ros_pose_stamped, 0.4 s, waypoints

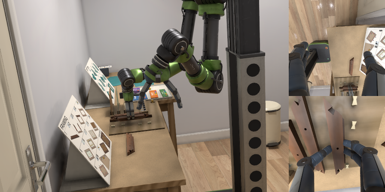R 478 -118 852, 0 5 -100, -1 100 5, 23, tips 0 -19 144, 12 21 147, -12 22 147. L 358 496 1092, 2 2 -100, 99 -14 2, 126, tips 0 75 145, 12 -74 147, -12 -74 147. Base. Camera 446 1768 1502, -3 -96 -28, -99 6 -11
right_pose: {position: {x: 0.4778, y: -0.1178, z: 0.8520}, orientation: {x: -0.005, y: 1.000, z: 0.026, w: 0.002}}
right_gripper: {position: 0.0232}
right_thumb: {thumb_x: 0.0000, thumb_y: -0.0188, thumb_z: 0.1443}
right_index: {index_x: 0.0115, index_y: 0.0215, index_z: 0.1468}
right_middle: {middle_x: -0.0115, middle_y: 0.0216, middle_z: 0.1468}
left_pose: {position: {x: 0.3583, y: 0.4958, z: 1.0921}, orientation: {x: -0.755, y: -0.656, z: -0.014, w: 0.001}}
left_gripper: {position: 0.1261}
left_thumb: {thumb_x: 0.0000, thumb_y: 0.0752, thumb_z: 0.1454}
left_index: {index_x: 0.0115, index_y: -0.0741, index_z: 0.1465}
left_middle: {middle_x: -0.0115, middle_y: -0.0741, middle_z: 0.1465}
base: {forward: 0.0000, left: 0.0000, turn_left: 0.000}

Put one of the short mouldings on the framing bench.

right_pose: {position: {x: 0.4242, y: 0.0002, z: 0.8576}, orientation: {x: -0.005, y: 0.999, z: 0.037, w: -0.002}}
right_gripper: {position: 0.0086}
right_thumb: {thumb_x: 0.0000, thumb_y: -0.0078, thumb_z: 0.1403}
right_index: {index_x: 0.0115, index_y: 0.0095, index_z: 0.1428}
right_middle: {middle_x: -0.0115, middle_y: 0.0097, middle_z: 0.1428}
left_pose: {position: {x: 0.3582, y: 0.4963, z: 1.0920}, orientation: {x: -0.755, y: -0.656, z: -0.014, w: 0.000}}
